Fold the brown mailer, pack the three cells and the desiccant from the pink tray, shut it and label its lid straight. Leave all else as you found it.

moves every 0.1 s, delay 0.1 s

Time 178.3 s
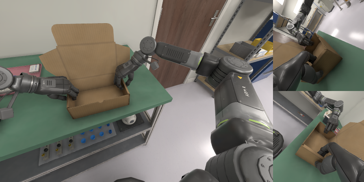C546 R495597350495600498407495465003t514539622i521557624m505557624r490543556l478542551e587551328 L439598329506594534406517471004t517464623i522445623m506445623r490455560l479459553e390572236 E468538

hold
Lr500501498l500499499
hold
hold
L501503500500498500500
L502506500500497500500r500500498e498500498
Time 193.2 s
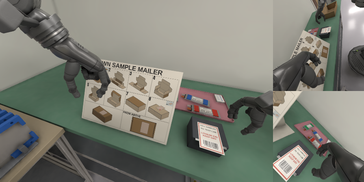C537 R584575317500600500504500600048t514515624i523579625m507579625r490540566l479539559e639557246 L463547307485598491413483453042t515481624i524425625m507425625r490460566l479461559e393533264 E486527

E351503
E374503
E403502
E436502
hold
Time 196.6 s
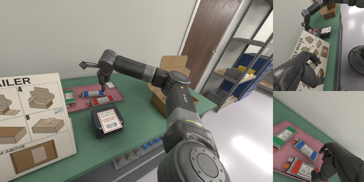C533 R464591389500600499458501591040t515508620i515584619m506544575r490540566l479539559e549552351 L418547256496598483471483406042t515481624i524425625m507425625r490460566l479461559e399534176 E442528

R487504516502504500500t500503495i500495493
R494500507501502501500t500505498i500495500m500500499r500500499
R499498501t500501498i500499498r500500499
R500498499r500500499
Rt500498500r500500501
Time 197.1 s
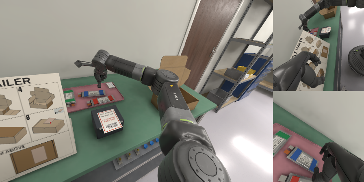C533 R456594399500600500465500594029t516517608i515578611m506544574r490540566l479539559e541552352 L418547256496598483471483406042t515481624i524425625m507425625r490460566l479461559e399533176 E442528

R500501499
R503510501
R505521504
R507527505
R506527505500499500500r500500499
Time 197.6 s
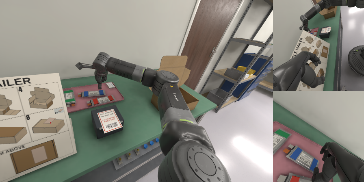C533 R457598400500600500465500594031t516515608i516579608m506544574r490540567l479539559e541554353 L418547256496598483471483406042t515481624i524425625m507425625r490460566l479461559e399534176 E442528

R504523502
R502520500e500503500
R501514499
R501509499t500502499i500498500
R501505499t500502500i500497500
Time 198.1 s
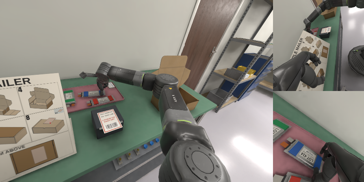C533 R458610402500600500464500593031t516515608i516579608m506544574r490540566l479539559e542556352 L418547256496598483471483406042t515481624i524425625m507425625r490460566l479461559e399534176 E442528

R500502499t500499500i500498500
Rt500503500i500497499
R500500499m500500498r500500498l500500498
Rt501505499i501497499m500500497r500500497
Rm500500497l500500497
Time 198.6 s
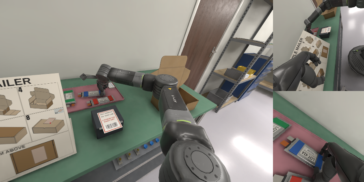C533 R458612402500600500464500593028t515517607i516576607m506544573r490540565l479539558e542557353 L418548256496598483471483406042t515481624i524425625m507425625r490460566l479461559e399534176 E442528

Rt501505499i501496499m500500497r500501498
R500498499i500496499r500501498
hold
R500496499
R500495499
R501494499
R502493499
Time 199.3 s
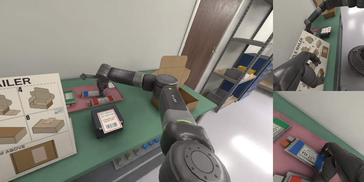C533 R458611402500600500464500593027t516518607i516575607m506544569r490541562l479539556e542557352 L418548256496598483471483406042t515481624i524425625m507425625r490460566l479461559e399534176 E442528

R508493501t500506499i501494499m500500499r500500499l500501499
R515493504
R524495508t500508498i501493498m500500498r500501498l500501498
R531496511
R536498512t500509497i501491497m500500498r500501498
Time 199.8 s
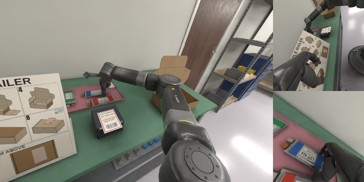C533 R463609404500600500464500593026t516518607i516575608m506544568r490541561l478540555e547556352 L418548256496598483471483406042t515481624i524425625m507425625r490460566l479461559e399534176 E442528

R537498512
R536498512t500510497i501490497m500500498r499500498l500500499
R536498513t500511497i502489496
R532499511
R525500508t500512497i502488496m500501498r500501498l500501498
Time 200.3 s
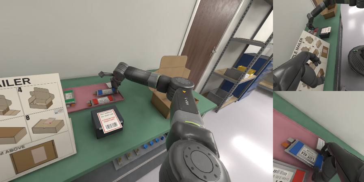C533 R480609410500600500464500593026t517518607i516575608m506544565r490542558l478541553e559557349 L418548256496598483471483406042t515481624i524425625m507425625r490460566l479461559e399534175 E442528

R514501504
hold
Rt500506498i501494498
R501502499t500501500i500500501m500499501r500499501l500499501
Rt500499500i500501500
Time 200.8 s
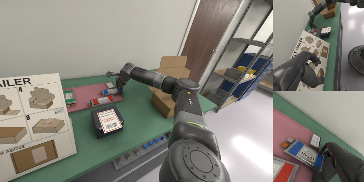C533 R487609413500600500464500593027t516518607i517575607m506545563r490543556l478542551e563557348 L417548256496598483471483406042t515481624i524425625m507425625r490460566l479461559e399534176 E442528

Rt499498501i500502501
Rt499497501i499503500
Rt499497503i499503502
Rt499496503i499504502
Rt499496503i499503502
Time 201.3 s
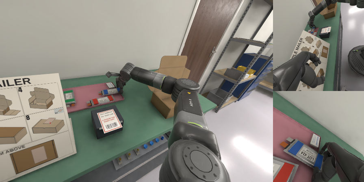C533 R487609413500600500464500593030t516516608i516578608m506544564r490542557l478541552e563557348 L418548256496598483471483406042t515481624i524425625m507425625r490460566l479461559e399534176 E442528

R500498498t497491507i499506507m500500503r500500502l501500502
R500493498t497490508i499504506m500500506r500500504l501500503
R493491495t497488508i500504507m500500506r500499503l501499503
R480491491t500492507i500502507m500500506r500500502l500500502
R472492488t502498505i501503506m500500504r500500502l500500502
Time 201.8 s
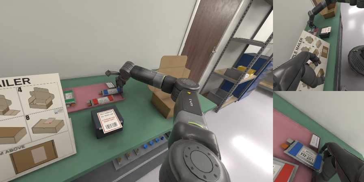C533 R485607412500600499464501593044t513505618i515586617m506544570r490541561l478540555e563557348 L418548256496598483471483406042t515481624i524425625m507425625r490460566l479461559e398534176 E442528

R475496489t502502502i500502503m500500503r500500502l500500502
R484498493r500500502
Rr500500502l500500502
Rr500500502
Rr500500502
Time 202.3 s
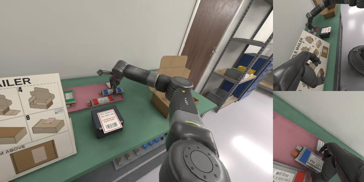C533 R477606409500600500464500593045t515506621i515588622m506544574r490541564l478540558e557557350 L418548256496598483471483406042t515481624i524425625m507425625r490460566l479461559e399534176 E442528

R500498498t499500500
R499499498t500501498i500498497r500499501l501499501
R499503498501499500500t500504499i500497500e500497500
R498508497501498500500t501508498i501493500m500500498r500500499l501499499
R499509498t500500499i500500499m500500501r500500501l501500500
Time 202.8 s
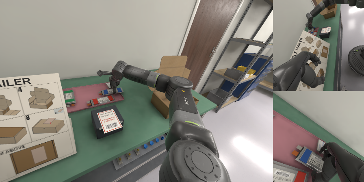C533 R476607409500600500463500593041t515508619i515586621m506544574r490540566l479539559e557556350 L418548256496598483471483406042t515481624i524425625m507425625r490460566l479461559e399534176 E442528

R500508498500499500500t500499496i500500495m500500501r500500501
R500506499t500499499i500502500m500500501r500500501l500500501
R500504499t500506499i500495500m500500498r500500498l500500499
R500503499t501508499i501492500m500500497r500500497l500500497
R500506499t501508498i501492498m500500497r500500497
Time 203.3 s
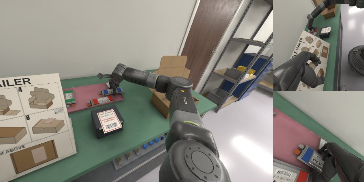C533 R476610409500600501462499592037t515512617i515583619m506544573r490540565l479539559e556557350 L418548256495598483471483406042t515481624i524425625m507425625r490460566l479461559e398534176 E442528

R500507499t501507498i501492498m500500497r500500497l501500497
R500507499t501507499i501492499m500500497r500500497
Rt501508499i501492499m500500497r500500497l501501498
Rm500500497r500500497l500500498
R501503498
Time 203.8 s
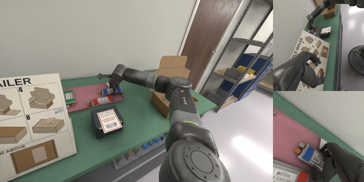C533 R475611410499600501462499593032t515514615i515579617m506544569r490540561l479540555e556557351 L417548256496598483471483406042t515481624i524425625m507425625r490460566l479461559e398534176 E442528

R501499498t501507499i501493499m500500497r500501497l500500498
R501491498
R501484498m500500497l500501498
R501483498
Rm500501498r499501499l500501499
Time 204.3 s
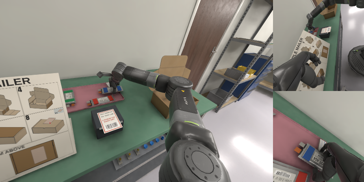C533 R476608409500600500462500592031t515515615i516579617m506544564r490541557l479540552e557556350 L418548256496598483471483406042t515481624i524425625m507425625r490460566l479461559e399534175 E442528

hold
R500497499
Ri500494498r500502499l500501500
R503492495
R508483488500499500500
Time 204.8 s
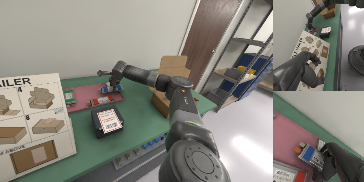C533 R476607409500600500462500592031t515515615i515579616m506545563r490543556l478542551e557556350 L418547256496598483471483406042t515481624i524425625m507425625r490460566l479461559e399534175 E442528

R517473477
R526469465500498500500
R534470457500498500500
R537474452500498500500t500507498
R539478450499498500500
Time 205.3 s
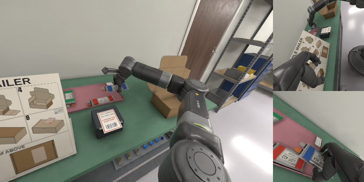C533 R487595395500600501460499592031t515515615i515579616m506545563r490543556l478542551e569555346 L418547256496598483471483406042t515481624i524425625m507425625r490460566l479461559e399534175 E442528

R538481449499498500500
R539482449499498500500
R541482450499498500500e539510469
R546484457499497499500
R553487468i501495498
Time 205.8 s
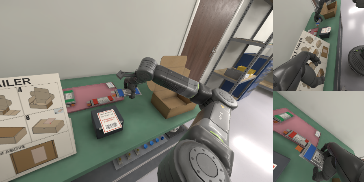C533 R504587374499600501457499590029t515517614i515578616m506545563r490543556l478542551e590557333 L417548256496598483471483406042t515481624i524425625m507425625r490460566l479461559e398534176 E442528

R559493485499497499500t500503499
R563497500e535517450
R563500513499498500500t500503498e527517455
R562502520e519514463
R560503525i500497498e513510471
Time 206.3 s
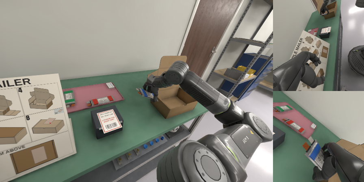C533 R534585370499600500453499588026t515519613i516575615m506545563r490543556l478542551e607565311 L417548256496598483471483406042t515481624i524425625m507425625r490460566l479461559e398534176 E442528

R558504528e510508477
R558504529e506506484
R557503530t500504498i500496498e503505491
R555503529e501505496
R552504527
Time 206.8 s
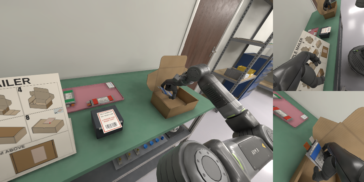C533 R562587384499600500453500588025t515519612i516575613m506545563r490543556l478542551e611568301 L417548256496598483471483406042t515481624i524425625m507425625r490460566l479461559e398534176 E442528

R544503522
R534502517
R520500510
R509499504
hold
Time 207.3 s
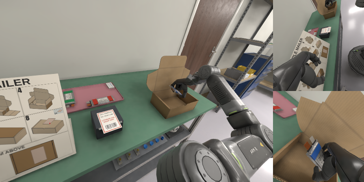C533 R579589392499600500453500588025t515519611i516575613m506545563r490543556l478542551e610569302 L417548256495598483471483406042t515481624i524425625m507425625r490460566l479461559e398534176 E442528

hold
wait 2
R499498500
R498498500
hold
hold
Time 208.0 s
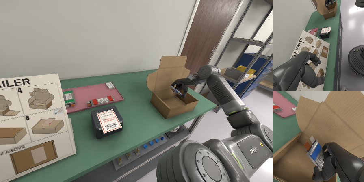C533 R579589393500600500453500588025t515519611i516575613m506545563r490543556l478542551e610568303 L417548256495598483471483406042t515481624i524425625m507425625r490460566l479461559e398534176 E442528

hold
R500509500
R501519500
R501529499
R500530499e500514493
R499528499
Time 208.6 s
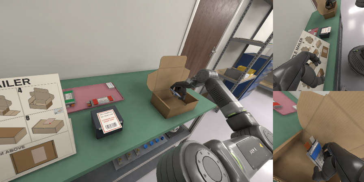C533 R579596393500600500453500588025t515519611i516575613m506545563r490543556l478542551e611570301 L417548256495598483471483406042t515481624i524425625m507425625r490460566l479461559e398534176 E442528

R499522500
R499518499
R500516499
R500515499
R500514499
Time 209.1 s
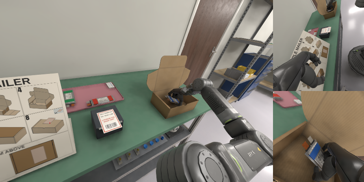C533 R580607393500600500453500588025t515519611i516575613m506545563r490543556l478542551e611574299 L417547256495598483471483406042t515481624i524425625m507425625r490460566l479461559e398534176 E442528

R500513499t500503499
R499510499
R500506500
R500504499t500503499i500496498
R500501499t500501500i500499500m500501500
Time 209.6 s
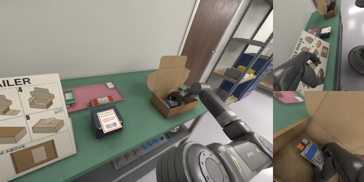C533 R579612394500600501453499588026t515519611i516576614m506544562r490543556l478542551e611576299 L417548256495599483471483406042t515481624i524425625m507425625r490460566l479461559e398534176 E442528

R500497499t500500501i500500501m500500501
R500494499t500499503i500501503m500500501
R500491500t500499503i500502504m500500501
R499487499t499498505i500502505
R499484499t500497506i500502506e499499503
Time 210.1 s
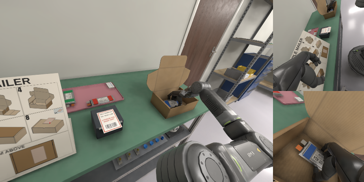C533 R580611393500600500453500588028t515518613i515579617m506544562r490543556l478542551e611575298 L417547256495598483471483406042t515481624i524425625m507425625r490460566l479461559e398534176 E442528

Rm500500499
R499494499i500500503
hold
hold
Rt498499500m500500501
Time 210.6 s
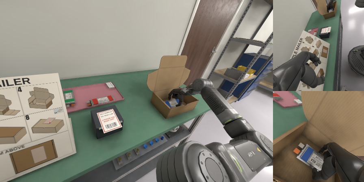C533 R580607393500600500453500589033t515515619i515581624m506544562r490543556l478542551e611574299 L417547256495598483471483406042t515481624i524425625m507425625r490460566l479461559e398534176 E442528

Rt500495501i500502497m500499506r500500503l500500503
R499492499t501494501i500504497m500499509r500498506l501498505
R499480499t502494500i500505497m500500509r500496505l500499503
R495463497t502496500i500504499m500500506r500498505l501498504
R489446494i500503500m500500504r500501503l501499504
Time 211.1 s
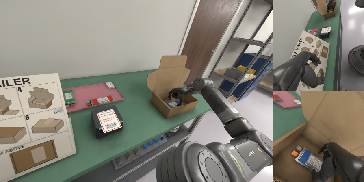C533 R580604393500600500453500589039t516509620i515584621m506543570r490541561l478540555e611573299 L417547256495598483471483406042t515481624i524425625m507425625r490460566l479461559e398534176 E442528

R475445487t499502495i500499495r500500504l501499504e499484510
R458459478t499504499i500497500e499489507
R443478470500499500500t499501497i500499497e500496502
R437491466t499503495i499498496e499496503
R434497467t500503499i500497499m500500499r500500499e498496507
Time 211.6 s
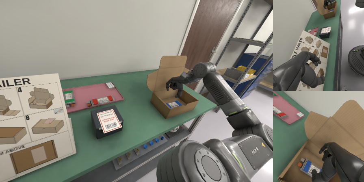C533 R565585386500600501453500588038t516510618i515584619m506543574r490540566l479539559e611568302 L417548256495598483471483406042t515481624i524425625m507425625r490460566l479461559e398534176 E442528

R433500468t500500498i500500497m500501500r500500501e495494514
R432500470t500503495i500498495r500500501e490491523
R433500472499499500500t500503499i501497499r500500499l500500499e486491531
R430500479t499500497i500499497m500500501r500500499l500500501e476488543
R429502489500498501500t500499500i500500499l500500501e470485548
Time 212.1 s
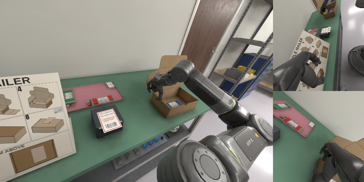C533 R537584372500600501453499588033t516514612i515581613m506544574r490540566l479539559e607564310 L418547256495598483471483406042t515481624i524425625m507425625r490460566l479461559e398534176 E442528

R429507501t500503499i500496498m500500499r500500499l500500499e459484553
R430509514t500501498i500500499m500499500r500500501l501500500e454486552
R433511525500499500500t500503499i500497499m500500499r500501500l500500499
R437513531t500499497i500501497m500500501r500500501l500500501
R439513533t500500501i500499499m500501500l500500499
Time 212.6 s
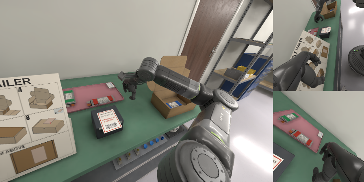C533 R500588373500600500451500587030t515516610i515578611m506543574r490540566l479539559e588557334 L417548256495598483471483406042t515481624i524425625m507425625r490460566l479461559e398534176 E442528

R444512531501499501500t500503499i500497499m500500498r500500498l501500498
R452510527t500500498i500501499m500499500r500500501l501500500
R464507520m500499501r500500501l500500501
R478504513501499500500
R490500506
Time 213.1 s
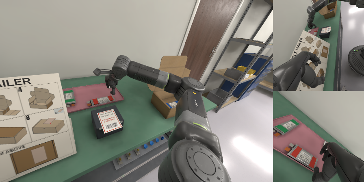C533 R475594386500600499449501586029t515516608i516578609m506543574r490540566l479539559e565555348 L418548256496598483471483406042t515481624i524425625m507425625r490460566l479461559e399534176 E442528

hold
hold
hold
R501499499
hold
R502499499
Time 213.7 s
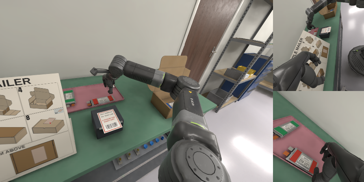C533 R472595388500600500449500586030t515515607i516579608m506543575r490540566l478539560e562555349 L418548256496598483471483406042t515481624i524425625m507425625r490460566l479461559e399534176 E442528

hold
hold
hold
R504510500
R507522502
R509529503
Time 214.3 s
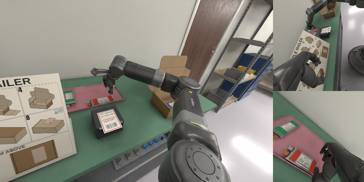C533 R473595388500600500449500586030t515515607i516579608m506543575r490540566l478539560e563555348 L418548256496598483471483406042t515481624i524425625m507425625r490460566l479461559e399534176 E442528

R507527503
R504523501
R502521500
R500514499
R500509499t501501499i500498499
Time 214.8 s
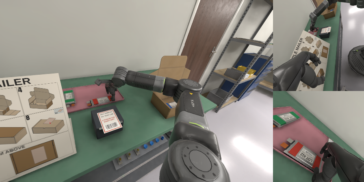C533 R475609389500600500449500586030t515515607i516579608m506543575r490540566l478539560e565557347 L418548256496598483471483406042t515481624i524425625m507425625r490460566l479461559e399534176 E442528

R500504499t501503500i501497499m500500499r500500499
R501502499t501500500i500498499m500501500r500500499
R501501499t500501500r499500500
Rr500500501
Ri501495500
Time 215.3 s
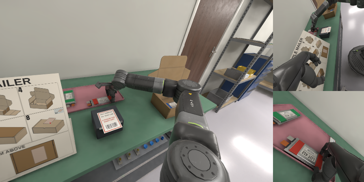C533 R475612390500600500449500586028t516517607i516577607m506544575r490540566l478539560e565558348 L417548256496598483471483406042t515481624i524425625m507425625r490460566l479461559e399534176 E442528

hold
R500499499t500505499i500497499m500500499r500500499
Ri500498499m500500497r500500497l501500498
R500497498t500506499i500497499
R500496499m500500497r500500497l500500497
R501494500t501505499m500500498r500501498
R502493501
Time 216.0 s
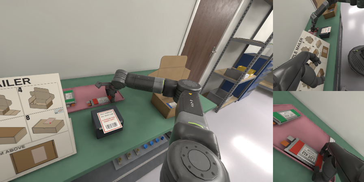C533 R475611389500600500449500586026t516518607i516576607m506544571r490540563l479539557e565558348 L418548256496598483471483406042t515481624i524425625m507425625r490460566l479461559e399534176 E442528

R506493504t501506499i501494499m500500498r500501498l500501499
R511494509
R518495515t500507498i501493498m500500497r500501498l501501498
R524496520
R527497524t500509498i501492498m500500498r500501498l500500498
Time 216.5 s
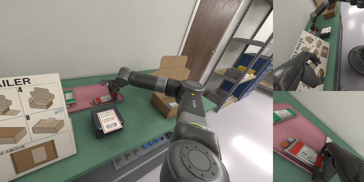C533 R480609394500600500449500586026t517518607i516576608m506544568r490542561l479540555e567557347 L418548256496598483471483406042t515481624i524425625m507425625r490460566l479461559e399534176 E442528

R528498525i501491497m500500498
R524499521t500510498i501490497r499500498l500501499
R518500515
R510500508t501511497i502489496m500500498r500500498l500501499
R505501503
